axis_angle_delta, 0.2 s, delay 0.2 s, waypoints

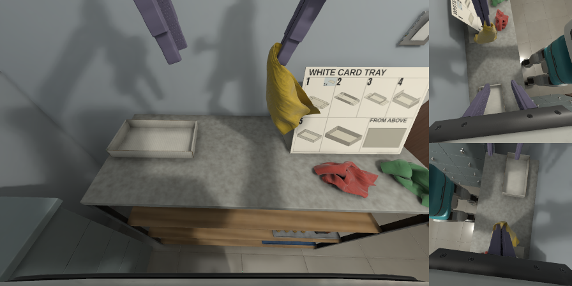R 477 -138 1245, 1 24 -97, 100 -3 0, 2. L 462 71 1265, 0 -29 -96, -100 2 -1, 60. Base. Head 0 49. Camera 148 -1 1353, 66 0 -75, 0 -100 0

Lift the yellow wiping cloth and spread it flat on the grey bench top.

right position: 0.0 1.9 2.2; rotation: -1.00 0.02 -0.01 7.8; gripper: 0.0
left position: -0.2 3.1 -1.3; rotation: -1.00 0.02 0.00 13.6; gripper: 6.5
base: 0.0 0.0 0.0
head: 0.2 -0.1
